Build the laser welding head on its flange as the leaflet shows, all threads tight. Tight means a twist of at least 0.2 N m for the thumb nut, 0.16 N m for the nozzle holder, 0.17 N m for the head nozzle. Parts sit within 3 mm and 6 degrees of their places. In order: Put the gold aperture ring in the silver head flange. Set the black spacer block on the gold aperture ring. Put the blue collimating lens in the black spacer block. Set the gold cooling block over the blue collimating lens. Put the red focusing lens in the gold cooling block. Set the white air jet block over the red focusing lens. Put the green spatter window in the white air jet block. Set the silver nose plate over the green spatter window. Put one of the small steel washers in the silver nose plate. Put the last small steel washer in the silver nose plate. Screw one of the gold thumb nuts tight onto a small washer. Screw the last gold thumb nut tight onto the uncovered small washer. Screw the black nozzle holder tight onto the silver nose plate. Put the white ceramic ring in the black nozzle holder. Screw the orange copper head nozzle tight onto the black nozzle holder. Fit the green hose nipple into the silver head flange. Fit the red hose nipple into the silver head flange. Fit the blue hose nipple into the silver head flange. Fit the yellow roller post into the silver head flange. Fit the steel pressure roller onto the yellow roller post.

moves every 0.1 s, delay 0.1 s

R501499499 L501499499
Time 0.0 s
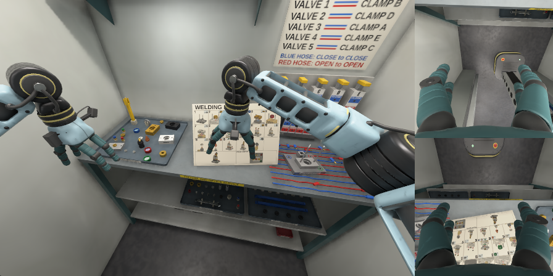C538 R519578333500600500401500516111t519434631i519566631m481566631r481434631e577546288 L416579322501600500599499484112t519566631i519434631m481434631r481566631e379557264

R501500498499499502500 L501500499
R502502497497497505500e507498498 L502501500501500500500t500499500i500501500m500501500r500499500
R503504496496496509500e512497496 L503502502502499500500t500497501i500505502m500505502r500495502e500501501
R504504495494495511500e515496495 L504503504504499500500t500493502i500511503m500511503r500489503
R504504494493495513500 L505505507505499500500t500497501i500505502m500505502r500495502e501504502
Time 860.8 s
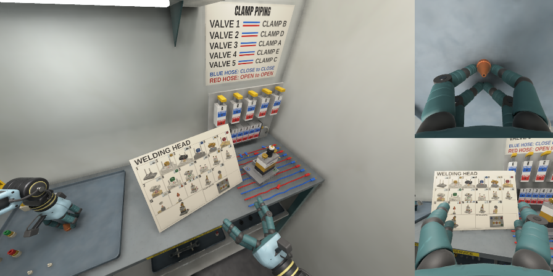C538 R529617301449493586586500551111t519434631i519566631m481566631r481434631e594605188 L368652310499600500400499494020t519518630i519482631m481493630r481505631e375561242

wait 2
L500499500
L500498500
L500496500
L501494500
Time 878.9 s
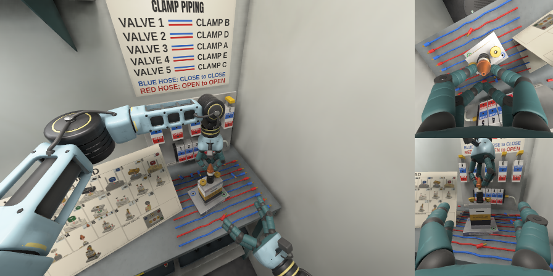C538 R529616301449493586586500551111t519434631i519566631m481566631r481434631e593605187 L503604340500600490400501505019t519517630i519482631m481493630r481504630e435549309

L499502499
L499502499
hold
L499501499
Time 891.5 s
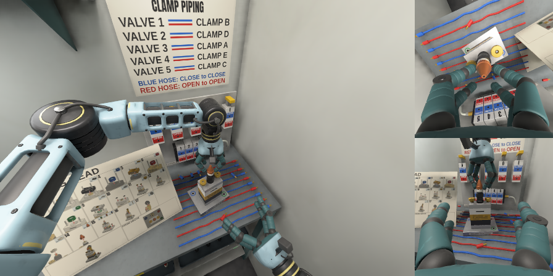C538 R529616301449493586586500551111t519434631i519566631m481566631r481434631e593605187 L503605340499600500400499497024t519521631i519480632m481480631r481520631e434543308

Lt500496500i500501499m500504500r500495500
Lt500501500i500500499m500504500r500495500
Lt500501500m500504500r500495500
Lm500504500r500495500
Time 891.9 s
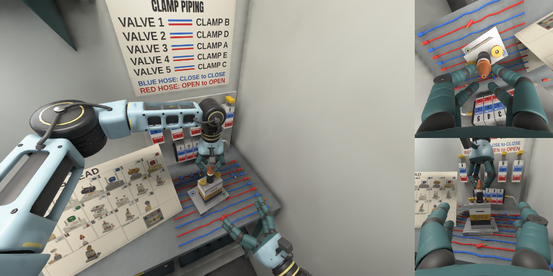C538 R529616301449493586586500551111t519434631i519566631m481566631r481434631e593605187 L503605340499600500400499497024t519520631i519480631m481485631r481514631e434543308

Lm500504500r500495500
Lm500504500r500495500
Lm500504500r500495500
Lm500504500r500495500
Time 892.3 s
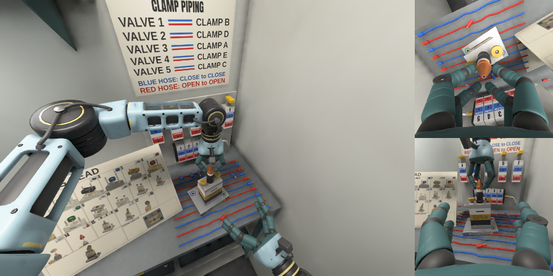C538 R529616301449493586586500551111t519434631i519566631m481566631r481434631e593605187 L503605340499600500400499497024t519520631i519480631m481489631r481508631e434543308

Lm500504500r500496500
Lm500504500
Lt500498500i500504499m500502499r500497499
Lt500494498i500509497m500507496r500492496
hold
Lt500496499i500507498m500506498r500493497
Li500507498m500506498
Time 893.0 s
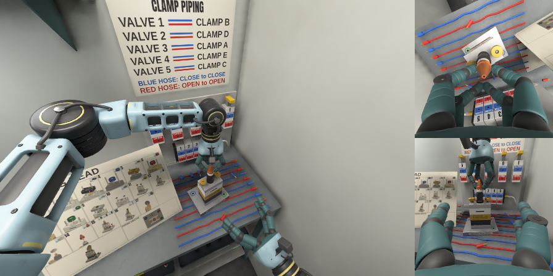C538 R529616301449493586586500551111t519434631i519566631m481566631r481434631e593605187 L503605340499600500400499497020t519518631i519482631m481492631r481505631e434543308

Li500508498
Lt500496499r500493497
Lm500507497
L500499498500502500500t500495499
L501499498500507500500i500509497r500492496
L502499498500513500500m500508496
L503499498500519500500t500495498i500510497
L504499498500526500500r500491496
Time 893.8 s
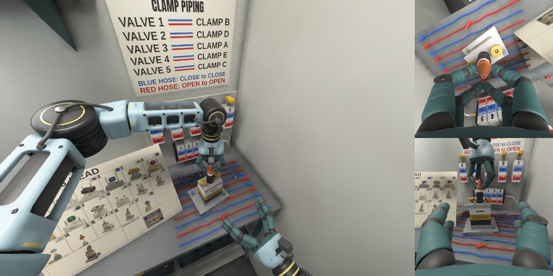C538 R529616301449493586586500551111t519434631i519566631m481566631r481434631e593605187 L504605340498600500400498508020t519518631i519482631m481493630r481504631e435543308

L505499497500533500500
L506499496500539500500t500494498i500511496m500509496r500490495
L506499495500542500500t500493498i500512496m500510496
L505499494500543500500t500492497i500513495m500512495r500488494
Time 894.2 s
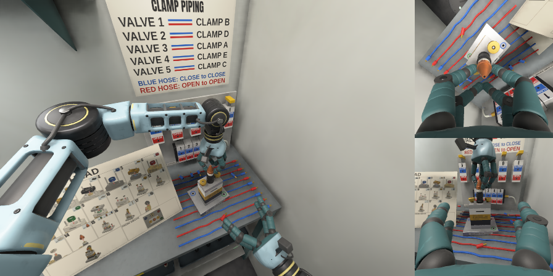C538 R529616301449493586586500551111t519434631i519566631m481566631r481434631e593605187 L506605339499600501411498545020t519518631i519482631m481493630r481504631e436544308

L504499494500543500500t500491497i500514495m500513494r500487493
L504499493500543500500
L503500493500543500500
L502500492500543500500
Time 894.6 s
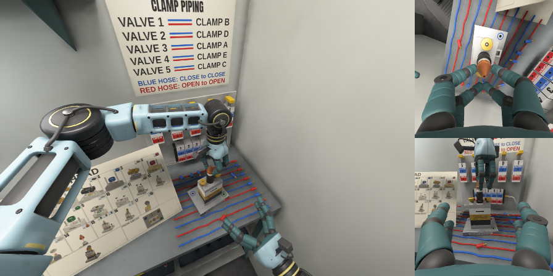C538 R529616301449493586586500551111t519434631i519566631m481566631r481434631e593605187 L508605338499600501440498580019t519518631i519482631m481493630r481504630e436545308

L501500492500542501500
L501500492500542501500
L500500492500543501500e501499500
L499499492500543500500
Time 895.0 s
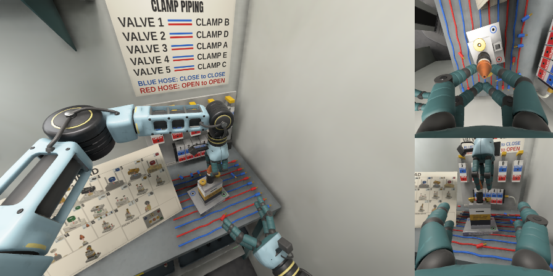C538 R529616301449493586586500551111t519434631i519566631m481566631r481434631e593605187 L509606336499600502482498598019t519518630i519482631m481493630r481504630e437546309

L498499492500543500500
L497499492499543500500
L497500492499543500500
L496500493500543500500
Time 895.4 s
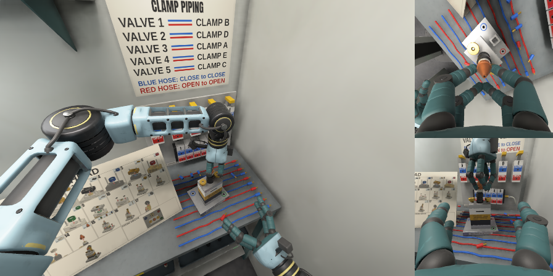C538 R529616301449493586586500551111t519434631i519566631m481566631r481434631e593605187 L509606333499600501529499596019t519518630i519482631m481493630r481504630e436546309

L495500493500543500500
L494500493500543500500
L493500494500543501500
L493500495500543501500
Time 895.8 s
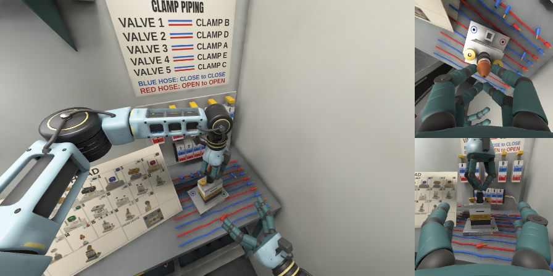C538 R529616301449493586586500551111t519434631i519566631m481566631r481434631e593605187 L507606331500600502573499569019t519518630i519482631m481493630r481504630e434547309

L493499495500543500500
L493499496500542500500
L492499497499542500500
L492499498500543500500
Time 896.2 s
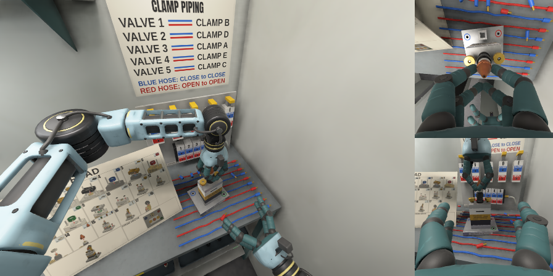C538 R529616301449493586586500551111t519434631i519566631m481566631r481434631e593605187 L506606330500600501594499535019t519518630i519482631m481493630r481504630e432548309

L492499499500543500500
L492499500500543500500
L492499500500543500500
L492499501500543500500e494499499
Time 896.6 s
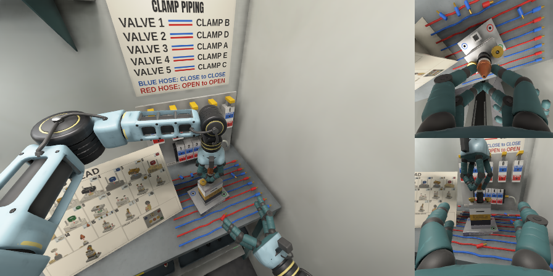C538 R529616301449493586586500551111t519434631i519566631m481566631r481434631e593605187 L503606330501600501599499483019t519518630i519482631m481493630r481504630e430549308

L492499502500543501500
L493500503500543501500
L494500504500543500500
L494499505500543500500
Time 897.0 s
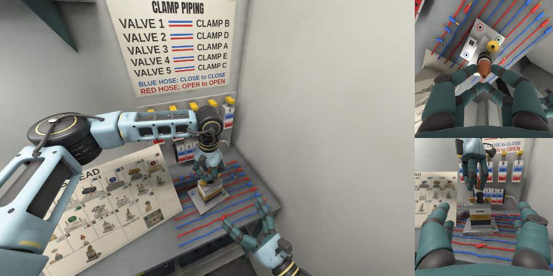C538 R529617301449493586586500551111t519434631i519566631m481566631r481434631e593605188 L501606330500600500584500445019t519518630i519482631m481493630r481504630e428549308

L494499505500543500500
L495499506500543500500
L496499506500542500500
L496499506500542500500
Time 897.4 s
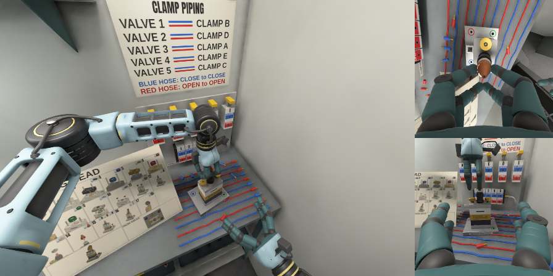C538 R529617301449493586586500551111t519434631i519566631m481566631r481434631e593605187 L499606332500600500550500413019t519518630i519482631m481493630r481504630e427550308

L497499506500543500500
L498499506500543500500
L500499507500543500500
L501499507500543500500
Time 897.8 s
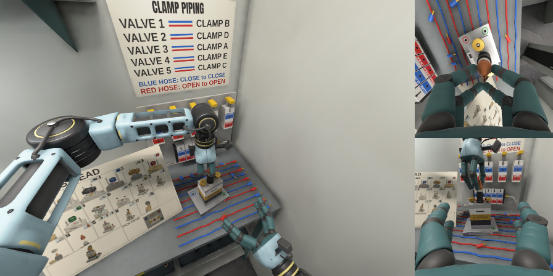C538 R529617301449493586586500551111t519434631i519566631m481566631r481434631e593605187 L498606335500600499500499400019t519518630i519483631m481493630r481504630e427551308

L501499507500543500500
L502499506500543500500
L502499506500543500500
L503499505500540500500
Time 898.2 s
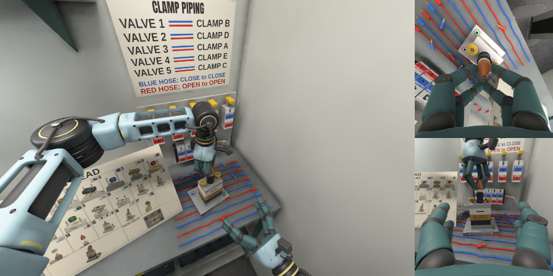C538 R529617301449493586586500551111t519434631i519566631m481566631r481434631e593605187 L499606337500600499461499408019t519518631i519483631m481493630r481504630e428552308

L503499504500536500500
L503499502500530500500
L503499501500524500500
L502498500501517500500
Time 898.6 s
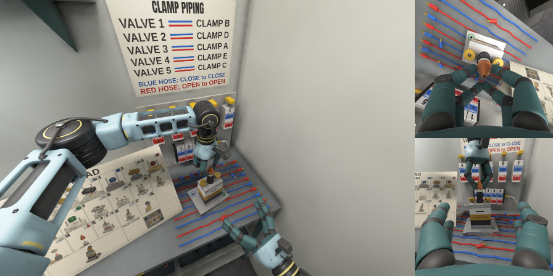C538 R529617301449493586586500551111t519434631i519566631m481566631r481434631e593605187 L500606338499600499429499429019t519518631i519483631m481493630r481504630e430552308

Lt500494498i500510496m500509496r500491495
Lt500497500i500506498m500505498r500495498
hold
Lt500497499i500507498
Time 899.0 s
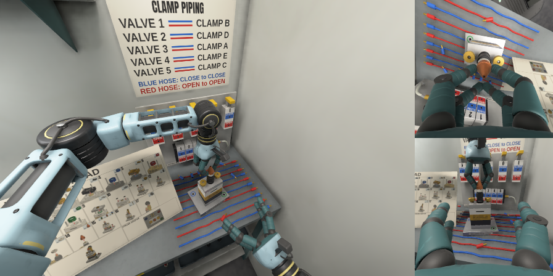C538 R529617301449493586586500551111t519434631i519566631m481566631r481434631e593605187 L500606338499600500425499434021t519519631i519482631m481493630r481505631e430552308

Lr500494497
hold
Lt500498500i500504499m500503499r500497499
Lt500500501i500500499m500501500r500500501
Lt500502500i500498500m500498500r500502500
Lt500504500i500496500m500496500r500504500
Lt500511499i500490500m500484500r500516499
Lt500507500i500491500m500484500r500518500
Lt500502500i500497500r500515500
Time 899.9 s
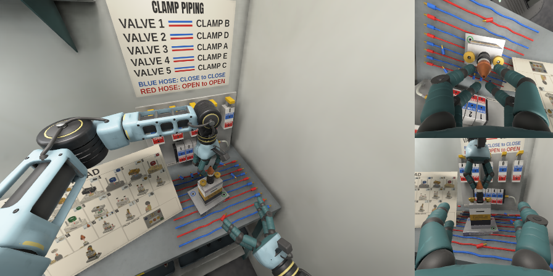C538 R529617301449493586586500551111t519434631i519566631m481566631r481434631e593605187 L500606338499600500425499434038t519528631i519474631m481481631r481517631e430552309

hold
hold
hold
L499500499500496500500
L498500498500489500500e500496499
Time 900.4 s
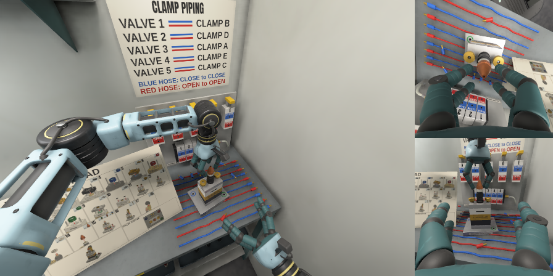C538 R529617301449493586586500551111t519434631i519566631m481566631r481434631e593605187 L500606338499600500425499434036t519526631i519474631m481475631r481525631e430552309

Re500502500 L497500496500478500500
L496499494500467500500e496496499
L495498492500455500500
L495500490500443500500
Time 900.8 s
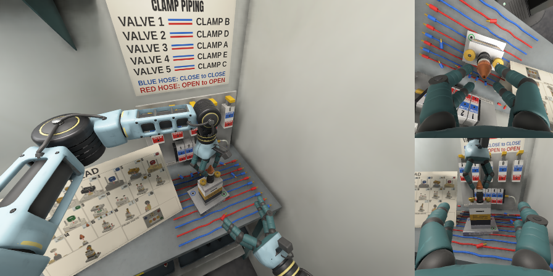C538 R529616301449493586586500551111t519434631i519566631m481566631r481434631e593605187 L499606337499600500444499417035t519526631i519474631m481475631r481525631e429550308

L496500488500434499500
L498500487500429499500
L501500487500427499500
L503500487500426500500e501495500
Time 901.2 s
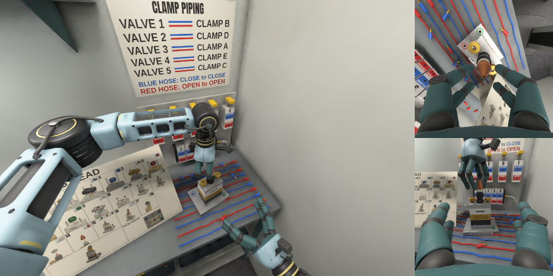C538 R529617301449493586586500551111t519434631i519566631m481566631r481434631e593605187 L499606333500600500519500402035t519526631i519474631m481475631r481525631e427551308

Re501503501 L506500488500426500500
L508500490501426500500
L509500492501426500500e507496501
L510499494501426500500
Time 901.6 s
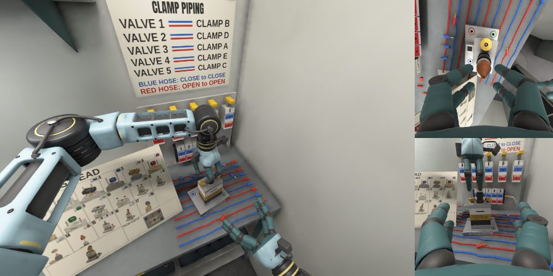C538 R529616301449493586586500551111t519434631i519566631m481566631r481434631e593605187 L501606330500600500584500445035t519526631i519474631m481475631r481525631e428549308

L510499495500426499500
L511499497500426499500
L510499500500426499500
L511500503501426500500e513495501
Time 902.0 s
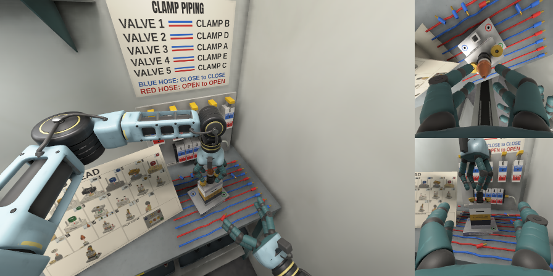C538 R529617301449493586586500551111t519434631i519566631m481566631r481434631e593605187 L504606330500600501599500512035t519526631i519474631m481475631r481525631e431549309

L510500505501426500500
L509500507501426500500
L507500508501426499500
L505500510501426499500
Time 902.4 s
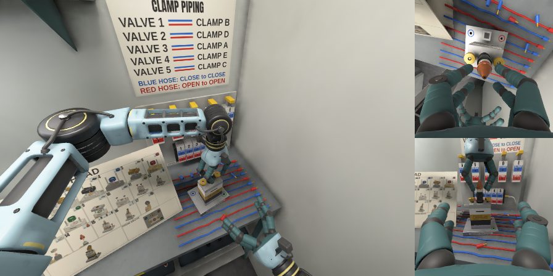C538 R529616301449493586586500551111t519434631i519566631m481566631r481434631e593605187 L508606332499600501552499585035t519526631i519474631m481475631r481525631e435547309

L502500511501427499500
L500500511500427500500
L497500511500426500500e504494500
L496500510500426499500
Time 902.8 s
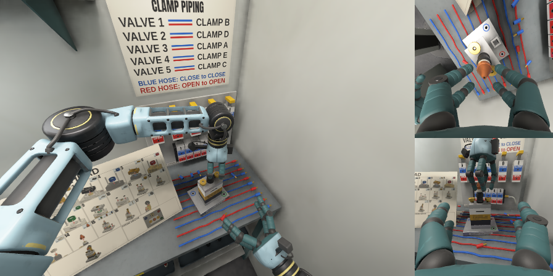C538 R529616301449493586586500551111t519434631i519566631m481566631r481434631e593605187 L508606335499600501486499599035t519526631i519474631m481475631r481525631e437546309

L494499510501426499500
L491499508501426500500
L490499507501430500500
L490499505500437500500
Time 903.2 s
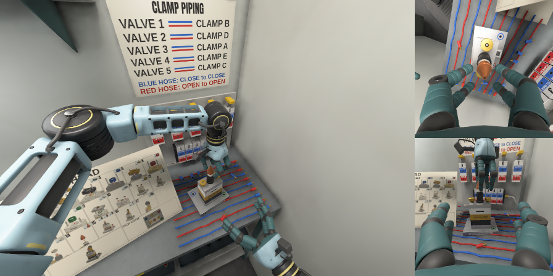C538 R529617301449493586586500551111t519434631i519566631m481566631r481434631e593605187 L506607339498600501414498551035t519526631i519474631m481475631r481525631e436545309

L491499503500448499500
L493499501500459499500
L495499499500472500500
L497499499500484500500
